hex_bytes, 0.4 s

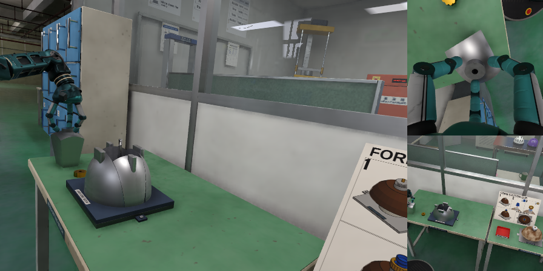R -485 192 927, -1 100 0, -98 -1 20, 51, tips 0 -34 152, 29 17 152, -29 17 152. Base. Camera 334, 2 18 98, 99 -11 0

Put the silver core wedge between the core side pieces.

7FA80D824813818801DE28008637F479F7BD7E886D7BD7E9800800800
